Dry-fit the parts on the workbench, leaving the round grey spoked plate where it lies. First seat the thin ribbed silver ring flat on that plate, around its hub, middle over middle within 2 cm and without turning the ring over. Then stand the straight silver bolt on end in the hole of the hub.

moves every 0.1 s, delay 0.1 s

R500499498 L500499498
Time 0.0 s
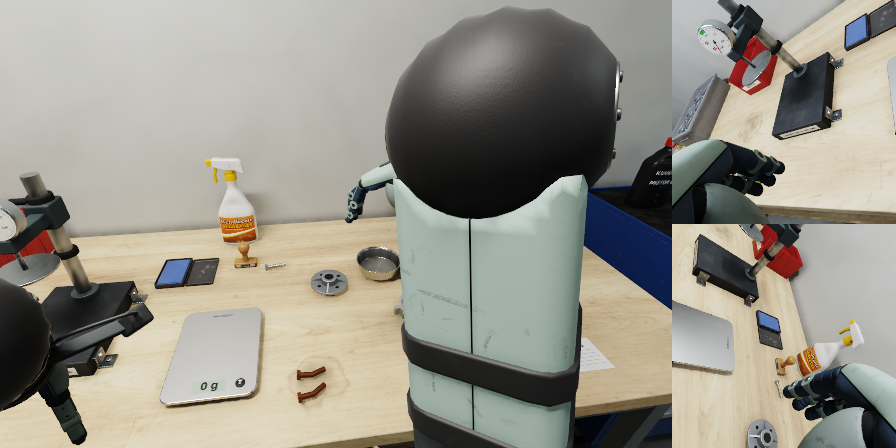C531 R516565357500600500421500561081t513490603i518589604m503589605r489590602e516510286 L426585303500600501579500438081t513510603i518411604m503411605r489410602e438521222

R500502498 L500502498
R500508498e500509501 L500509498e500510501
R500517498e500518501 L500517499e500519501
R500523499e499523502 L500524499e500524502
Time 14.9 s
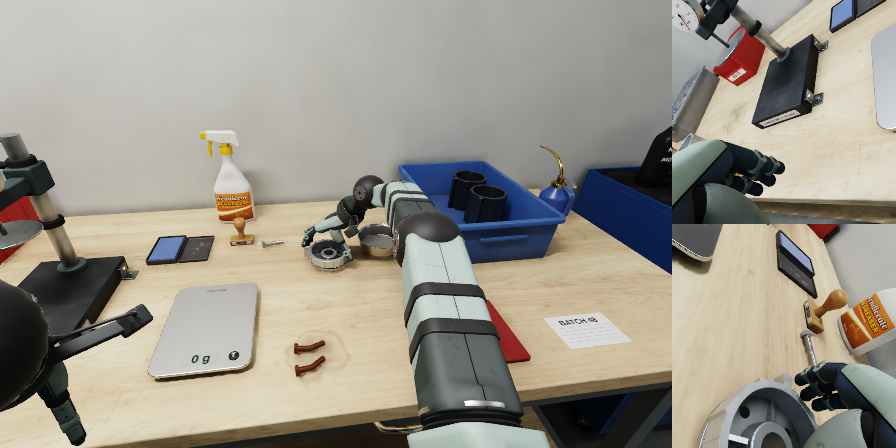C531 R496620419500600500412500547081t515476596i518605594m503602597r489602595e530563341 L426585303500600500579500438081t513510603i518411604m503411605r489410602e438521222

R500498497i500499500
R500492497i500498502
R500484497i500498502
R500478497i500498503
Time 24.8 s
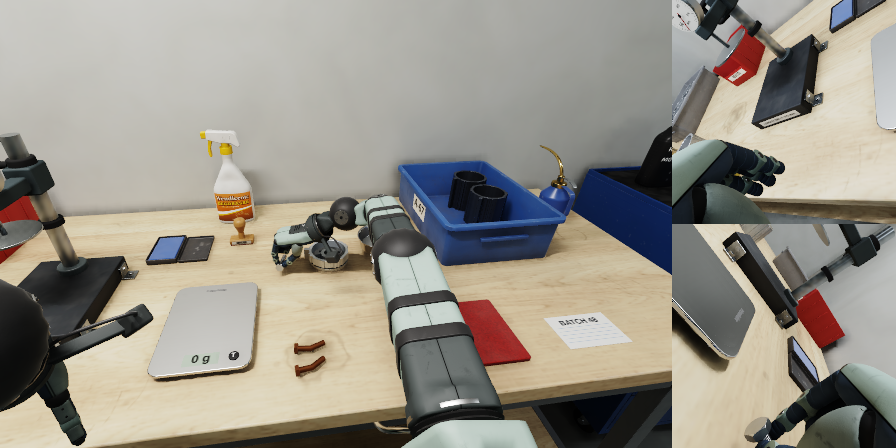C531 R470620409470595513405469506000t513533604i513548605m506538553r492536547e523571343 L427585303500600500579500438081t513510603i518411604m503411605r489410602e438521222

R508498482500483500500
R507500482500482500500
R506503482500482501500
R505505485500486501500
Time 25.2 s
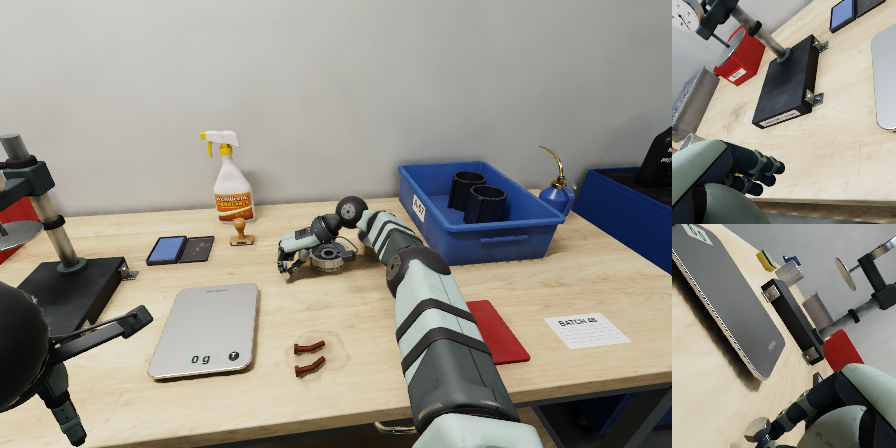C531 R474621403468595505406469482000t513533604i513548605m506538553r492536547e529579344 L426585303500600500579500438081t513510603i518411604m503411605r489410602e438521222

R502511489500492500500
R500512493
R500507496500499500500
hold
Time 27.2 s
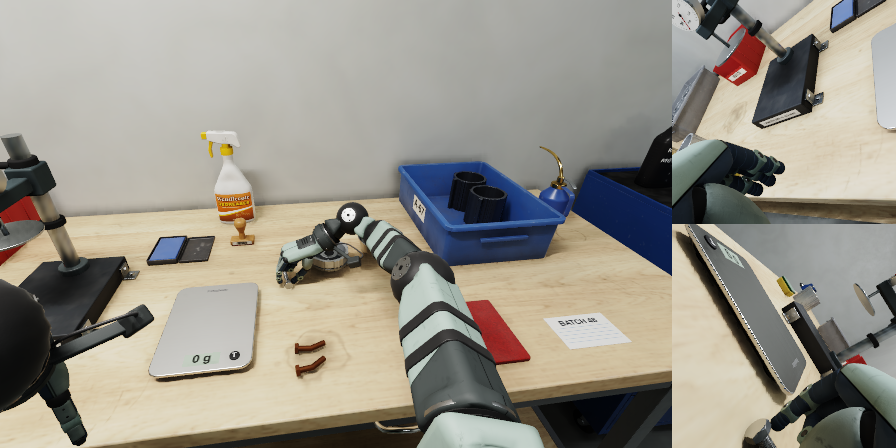C531 R475625400467594502409469472008t512526603i513557606m505536560r492534554e531581344 L427585303500600500579500438081t513510603i518411604m503411605r489410602e438521222

R503498498t501484503m500500501r500500501
R503493498501501499500t501485502
R504487498503502499500m500500501
R500486496505502499500e500479498
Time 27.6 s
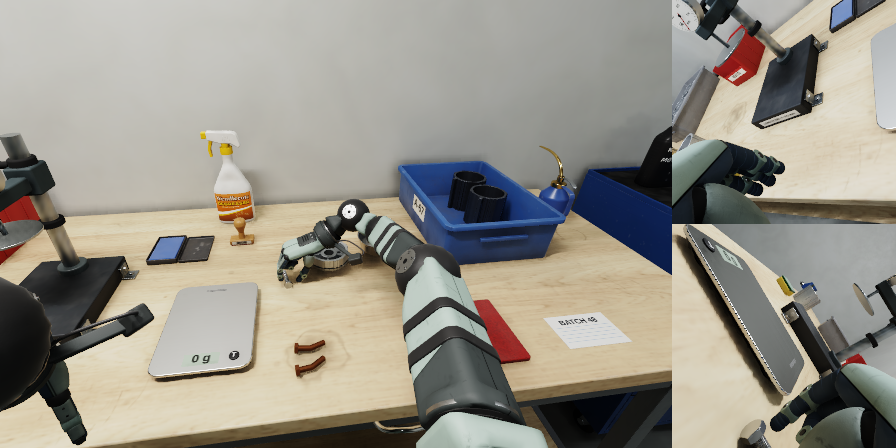C531 R475623400468595503409470472021t513513606i513557606m505536562r492534555e532578344 L427585303500600500579500438081t513510603i518411604m503411605r489410602e438521222

R499489492506502498500t500507499
R498492488506503498500t500511499
R500494488506504499500t499511499
R501494489508505499500
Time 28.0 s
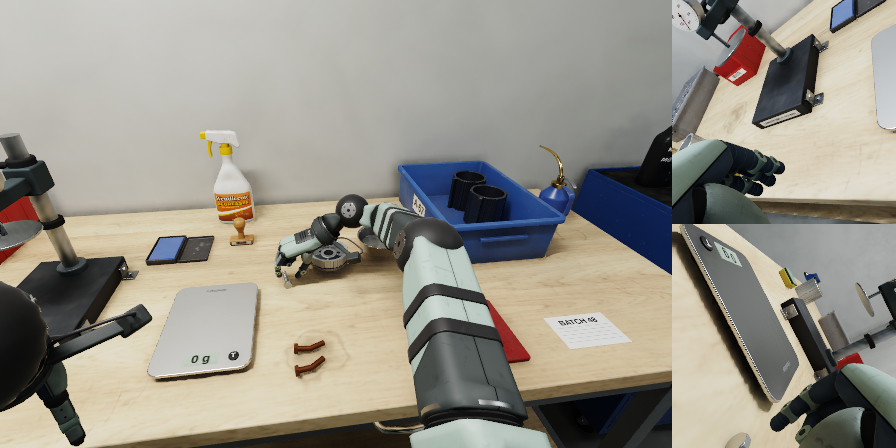C531 R474619398470595512407474474016t513518605i513557606m505536562r492534555e531566342 L426585303500600500579500438081t513510603i518411604m503411605r489410602e438521222

R502494489510507498500
R502493489511510498500
R502494490512511499500
R501496491512512499500
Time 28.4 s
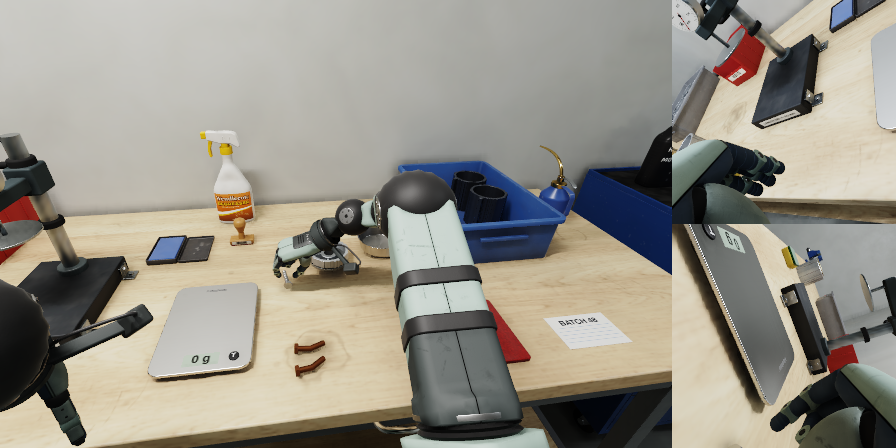C531 R475617394474592529404479481012t512522605i513557606m505536562r492534555e522547335 L426585303500600500579500438081t513510603i518411604m503411605r489410602e438521222

R500498492511513500500
R500498493511514501500
R500499495511514502500
R500499496506518507500
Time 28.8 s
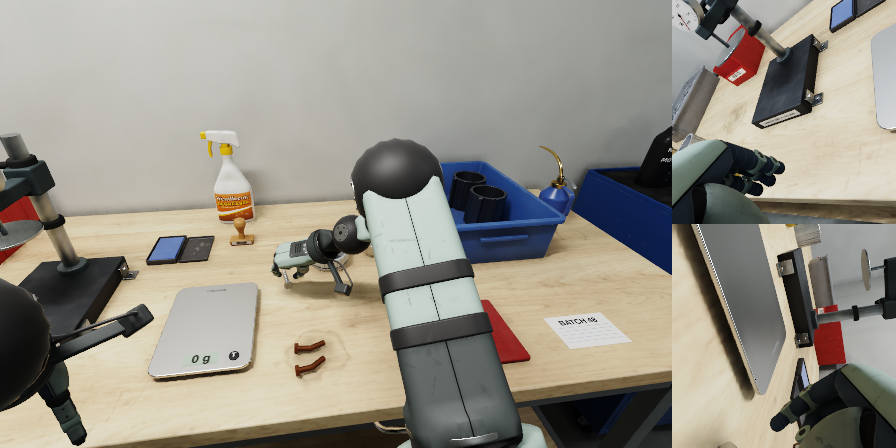C531 R475616392481586548402480497012t512522605i513557606m505536562r492534555e514535326 L427585303500600500579500438081t513510603i518411604m503411605r489410602e438521222

R500499497499525513500
R501499498495531519500
R500499499493534522500
R500499499493535523500
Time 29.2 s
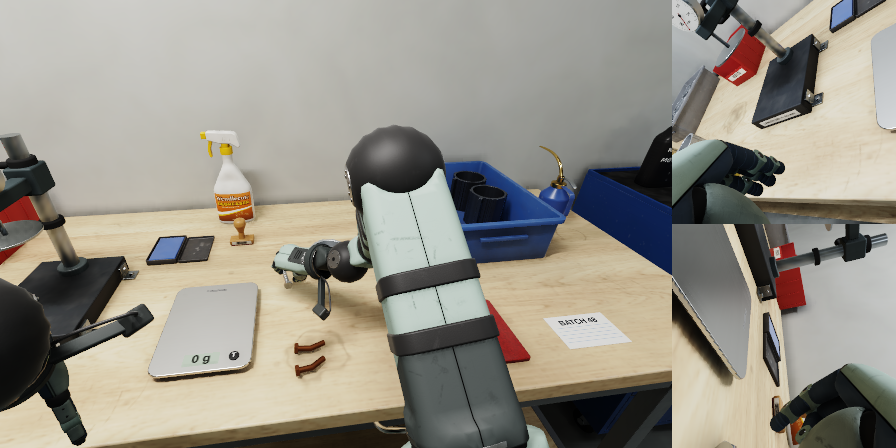C531 R475616392484583554415461535012t512522605i513557606m505536562r492534555e513531322 L427585303500600500579500438081t513510603i518411604m503411605r489410602e438521222

R500499498494534521500
R500499498494532520500
R500499498494529519500
R500499499495528518500
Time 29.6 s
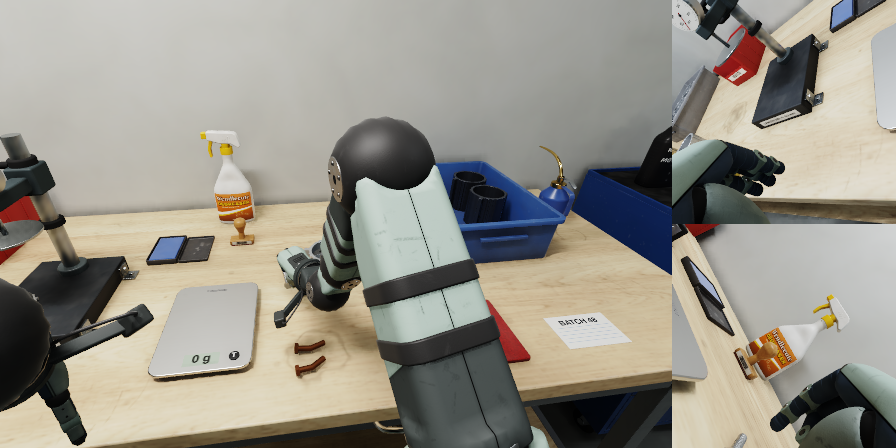C531 R475616392484583553456446572012t512522605i513557606m505536562r492534555e509528318 L427585303500600500579500438081t513510603i518411604m503411605r489410602e438521222

R500498500495528518500
R500498500494530519500
R500498500494532520500e472513499
R500499499493535521500
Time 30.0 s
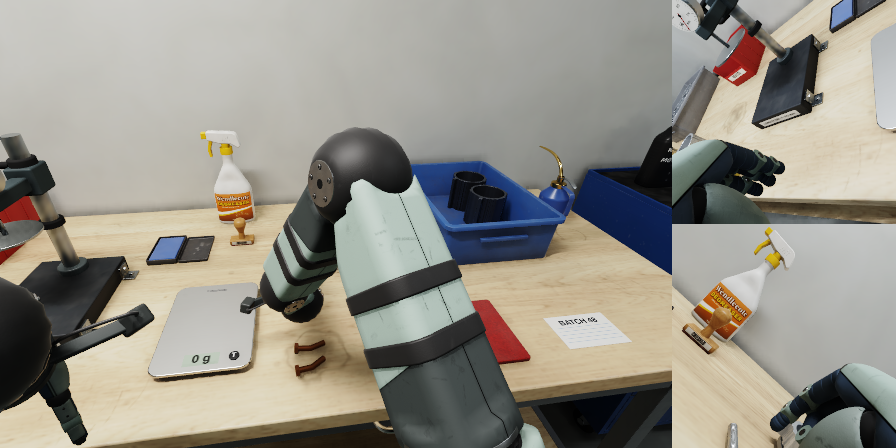C531 R475616392483583553505447585012t512522605i513557606m505536562r492534555e504530318 L427585303500600500579500438081t513510603i518411604m503411605r489410602e438521222

R500499499493537522500
R501499499492538523500
R501500499492537524500
R501500499493535523500
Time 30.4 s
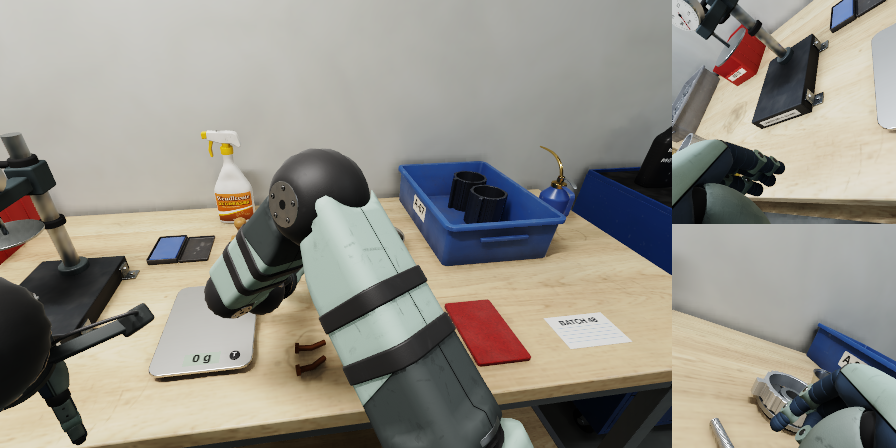C531 R475615392483583553569471567012t512522605i513557606m505536562r492534555e495536319 L427585303500600500579500438081t513510603i518411604m503411605r489410602e439521222

R501499499494532520500
R500499498495526516500
R500499498496519512500
R500499498497512508500
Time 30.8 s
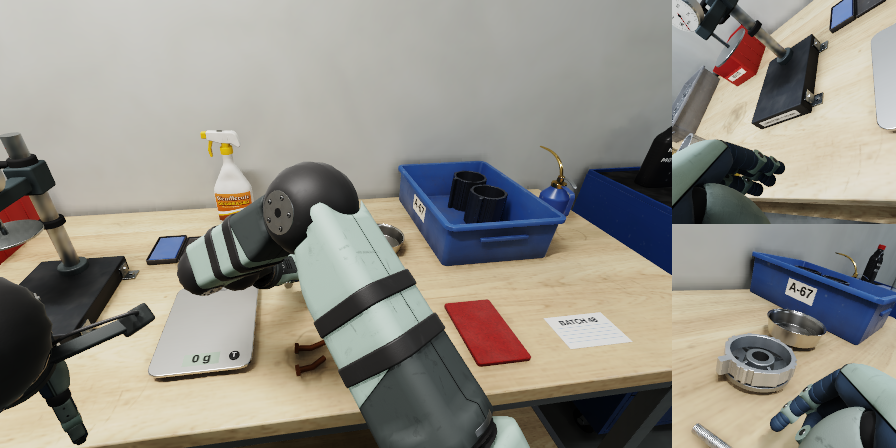C531 R475616392484583554592494538012t512522605i513557606m505536562r492534555e494538320 L427585303500600500579500438081t513510603i518411604m503411605r489410602e439521222

R500499499498507505500
hold
R500499499500501500500
hold
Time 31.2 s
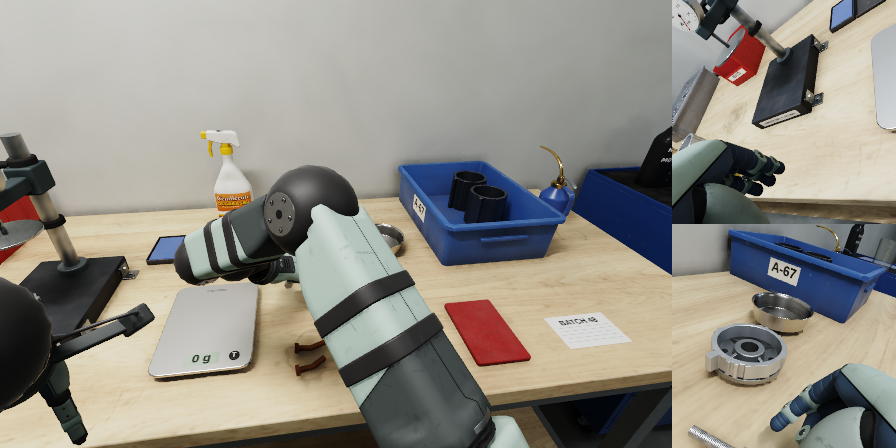C531 R475616392484583553596500529012t512522605i513557606m505536562r492534555e494540321 L427585303500600500579500438081t513510603i518411604m503411605r489410602e438521222

hold
R499506503500501500500t500501500i500498500
R497514508t501506499i501493499m500500499r500500499
R495518511500501500500t500501500i499498500m500501500r500500501
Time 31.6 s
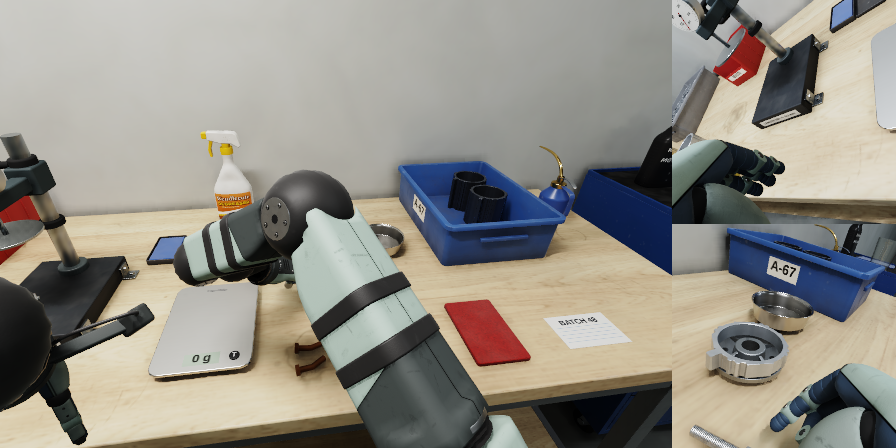C531 R475618394485583553596500528011t512522605i513556606m505536562r492534555e492541322 L427585303500600500579500438081t513510603i518411604m503411605r489410602e438521222

R496518512501501500500i499500500r500500501
R497515509501501500500r500500501
R498510506i500501500
R499504502r500500499
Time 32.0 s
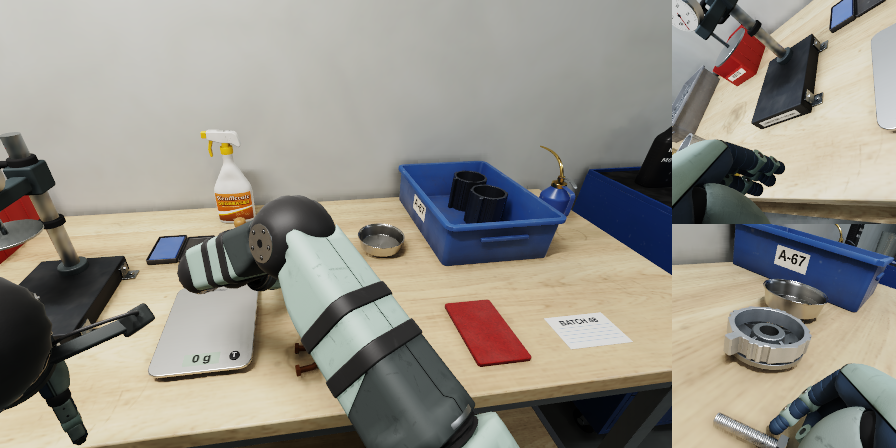C531 R473625398486583554597500526010t513523605i512555606m505537562r492534556e488549324 L427585303500600500579500438081t513510603i518411604m503411605r489410602e439521222

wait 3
Rt499500500
Rt499502500i500498500
Rt499505500i500494500
hold
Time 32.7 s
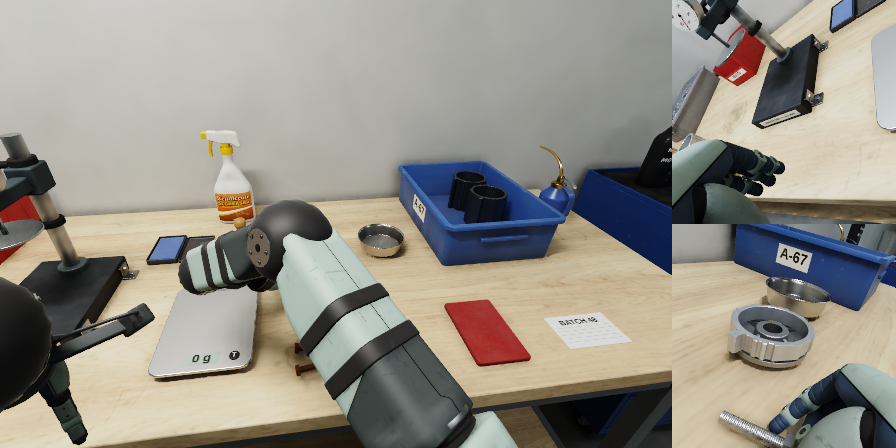C531 R473626399485583554596500526009t513524605i513554606m505537562r492534555e488551325 L427585303500600500579500438081t513510603i518411604m503411605r489410602e438521222

Rt500506500i501494500
Rt499505500i501494500
Rt499506500i501494500
Rt499503499i500496499
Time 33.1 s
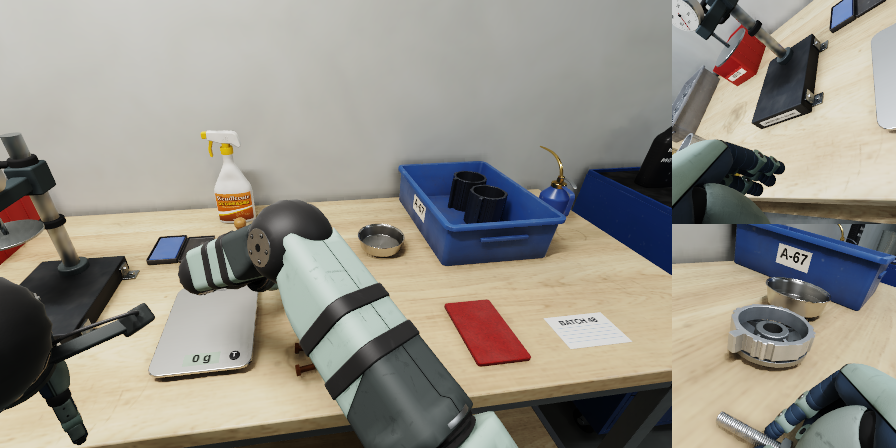C531 R473626399485583554596500526002t514528605i513548606m505537562r492534555e488550325 L427585303500600500579500438081t513510603i518411604m503411605r489410602e439521222

R501500499t500507497i501493497m500500499r500500499
Rt500512495i502489495m500500497r500500497
Rt501514495i502490495
R500499499m500500497
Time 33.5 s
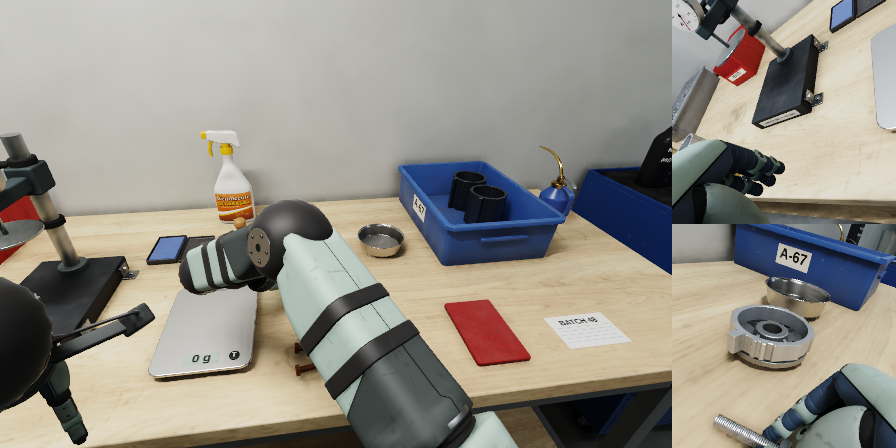C531 R473626399485583554597500526000t514529605i514546606m505537561r492534553e488550325 L427585303500600500579500438081t513510603i518411604m503411605r489410602e438521222

R500494499t500511497i502491496m500500497r500500498
R501489499t500507498i501494498r500500498
R501482498t500505499i501495498m500500497r500500498
R501478498r500501498
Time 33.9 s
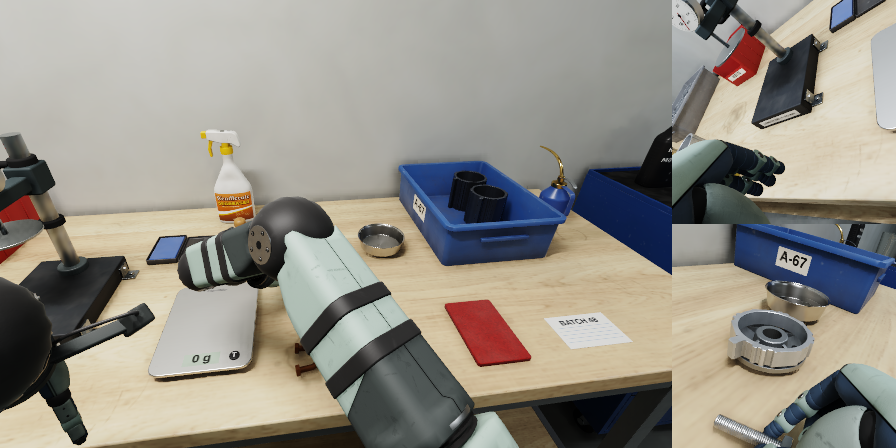C531 R473623399485583554596500526000t513530604i514548606m505537557r492534551e488549324 L427585303500600500579500438081t513510603i518411604m503411605r489410602e439521222

R500479498
R500485498i500494498
R500492499
hold
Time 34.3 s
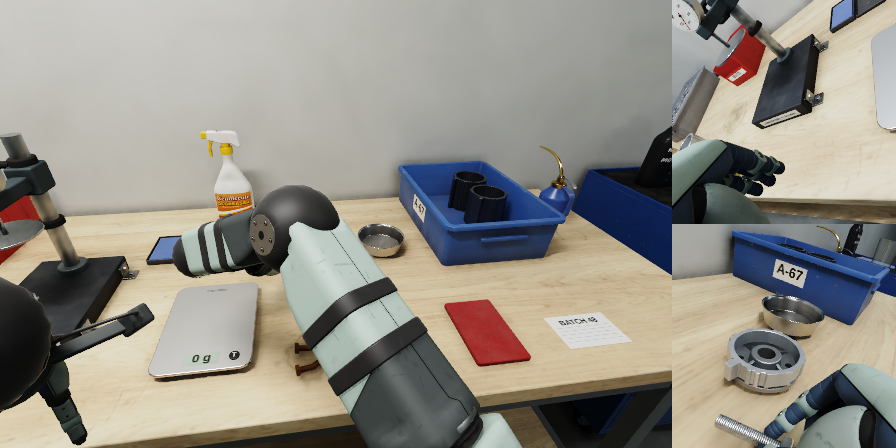C531 R473616399485583554596500526001t513529605i513548605m505537556r492535549e489545322 L427585303500600500579500438081t513510603i518411604m503411605r489410602e438521222

hold
hold
R501486498
R501473498499499499500
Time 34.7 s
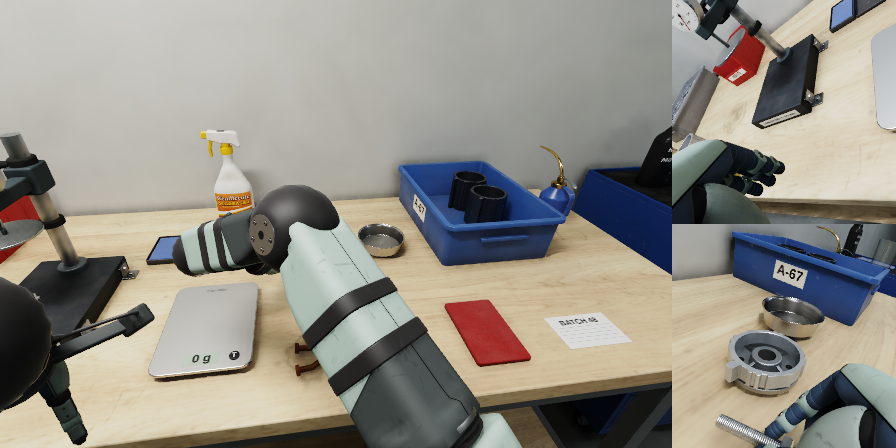C531 R473616399485583554596500526000t513529605i513548605m505537556r492535549e489545322 L427585303500600500579500438081t513510603i518411604m503411605r489410602e439521222

R503467501497496495500
R505471504495493491500
R506482506493490488500
R507493506493489487500
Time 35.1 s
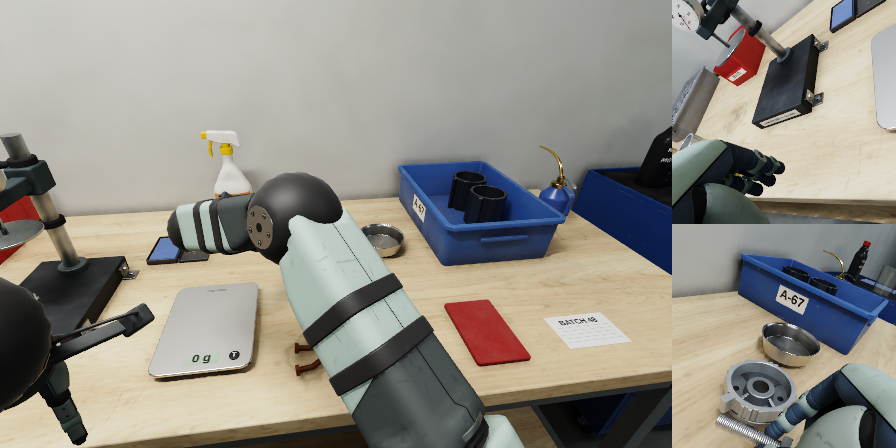C531 R475603401490588546593491536000t513529605i513548605m505537556r492535549e489541319 L427585303500600500579500438081t513510603i518411604m503411605r489410602e438521222

R508498507493488486500
R508498507492488486500
R507498506492489487500
R507498506493489487500
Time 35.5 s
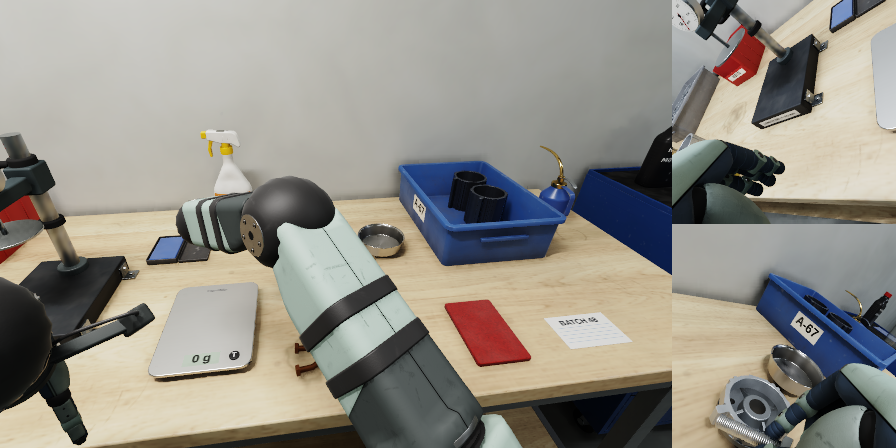C531 R478603404500593536584480551000t513529605i513548605m505537556r492535549e488542319 L427585303500600500579500438081t513510603i518411604m503411605r489410602e439521222

R507499506493488486500
R507499506492488486500
R507499506492489487500
R507499506492489487500
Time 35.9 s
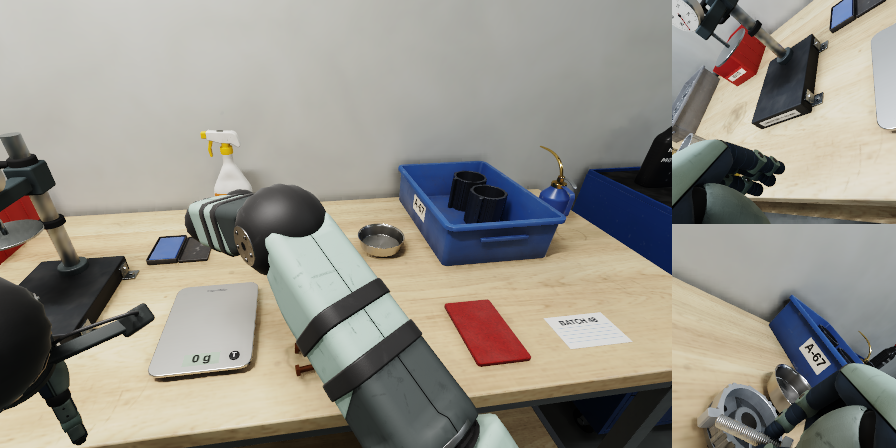C531 R481603406514596525569472567000t513529605i513548605m505537556r492535549e487544319 L427585303500600500579500438081t513510603i518411604m503411605r489410602e438521222

R507498506493489487500
R507499505493488486500
R507499506492488486500
R507499506492489487500
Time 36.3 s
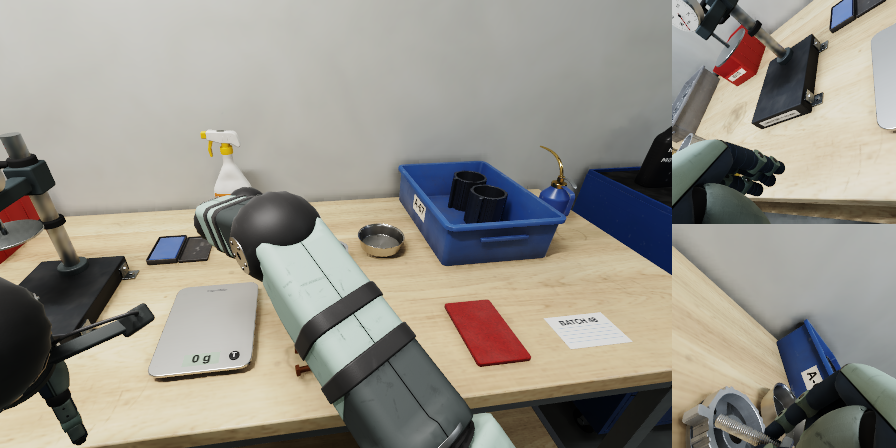C531 R485603409529594518550469581000t513529605i513548605m505537556r492535549e485546319 L427585303500600500579500438081t513510603i518411604m503411605r489410602e438521222

R507499506493489487500
R507499505493488487500
R507499505492488487500t502505498m500500501r500500501
R507499505492488486500
